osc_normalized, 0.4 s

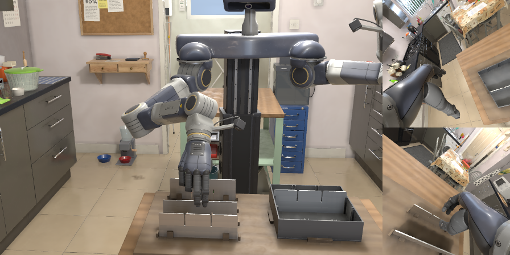R 644 -240 119, 8 -2 -100, 98 -19 8, 23, tips 15 28 124, 23 66 126, 6 66 126, -10 40 66, -22 39 60. L 581 259 349, 0 0 -100, -100 0 0, 96, tips 15 12 123, 21 -106 124, 4 -106 125, -13 -107 122, -28 -104 102. Camera 1533 -331 574, -95 7 -29, 8 100 -1

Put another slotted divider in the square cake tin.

[0.014, -0.055, -0.117, 0.000, 0.000, 0.000, 0.54, 0.000, 0.000, 0.000, 0.000, 0.000, 0.000, 0.000, 0.000, 0.000, 0.000, 0.000, 0.000, 0.000, 0.000, 0.000, 0.000, 0.000, 0.000, 0.000, 0.000, 0.000, -1.00, 0.000, 0.000, 0.000, 0.000, 0.000, 0.000, 0.000, 0.000, 0.000, 0.000, 0.000, 0.000, 0.000, 0.000, 0.000]
